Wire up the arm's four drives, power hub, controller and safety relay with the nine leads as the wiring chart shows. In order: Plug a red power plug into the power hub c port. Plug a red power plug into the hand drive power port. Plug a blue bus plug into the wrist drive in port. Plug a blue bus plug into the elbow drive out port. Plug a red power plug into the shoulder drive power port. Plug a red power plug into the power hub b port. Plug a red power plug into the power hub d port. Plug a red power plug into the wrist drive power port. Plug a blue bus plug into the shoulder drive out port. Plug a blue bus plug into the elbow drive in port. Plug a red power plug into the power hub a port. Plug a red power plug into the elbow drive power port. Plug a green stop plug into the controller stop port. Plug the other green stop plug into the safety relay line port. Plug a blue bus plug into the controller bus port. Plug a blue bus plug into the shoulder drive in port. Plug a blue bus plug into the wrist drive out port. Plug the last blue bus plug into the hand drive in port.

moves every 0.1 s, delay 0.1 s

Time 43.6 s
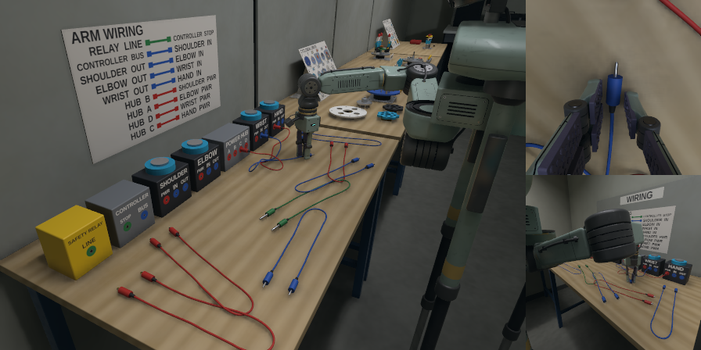C527 R538632549500600500541500409018e629566547

hold
hold
hold
hold
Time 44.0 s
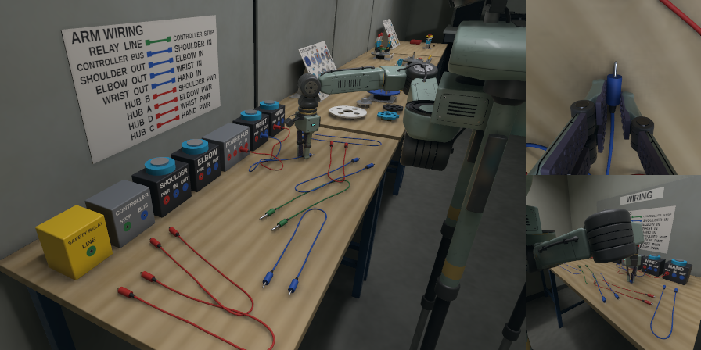C527 R538632549500600500541500409012e629566547

hold
R500492500
R499481499500499500500
R495465495500494500500
R489457488500487500500
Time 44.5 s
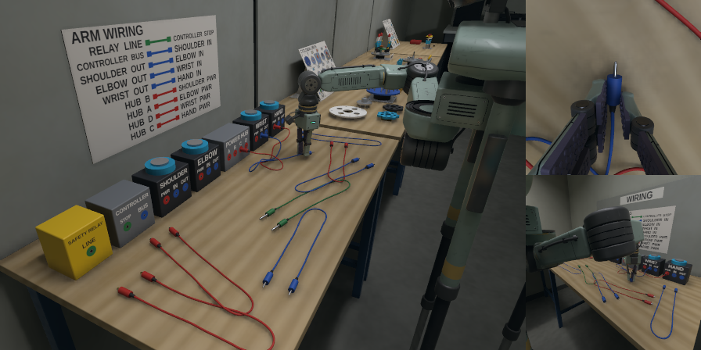C527 R538629549500600500541500409012e629564547

R479464479500475499500e476486501
R469478471500465499500e465493505
R464488468500460499500e460500507
R465491469500459500500e460504506
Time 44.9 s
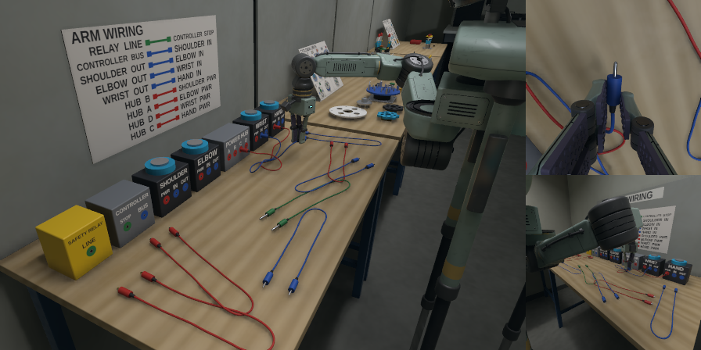C527 R530614541500600500568500427012e620559547

R467492468499459501500e461507505
R467494467499459501500e459507503
R465498467500459500500e456507501
R464501467500459500500e453507498
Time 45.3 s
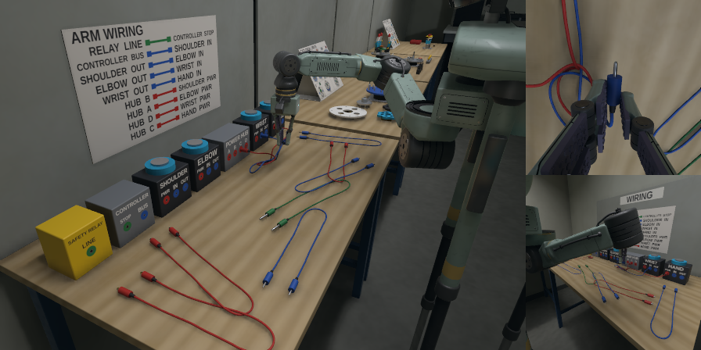C527 R516611527500600500597500478012e603562549

R465505468500460500500e455509496
R465507468500460501500e456511494
R464508466500459501500e455513492
R465507467500460501500e456511489
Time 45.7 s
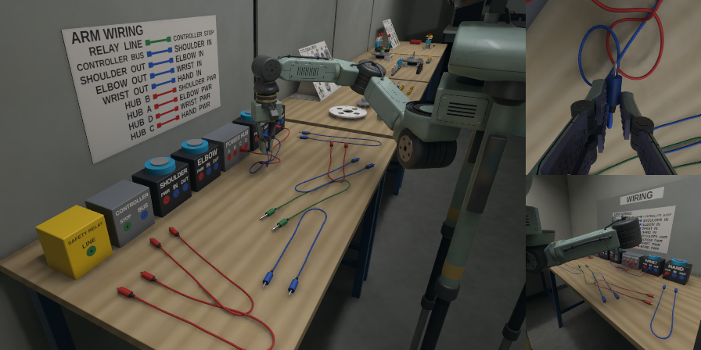C527 R501613514501600500593499536012e583565547

R463509468500459501500e456511486
R461511473500462501500e458511484
R464514486500473501500e465511485
R468516498500484501500e474511488
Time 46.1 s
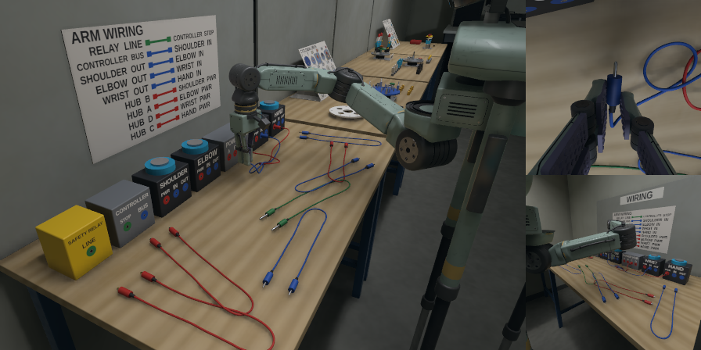C527 R485616501500600500559500581012e564570542

R476514505e485509493
R485510507500499501500e491506496
Re497503499
R498502502
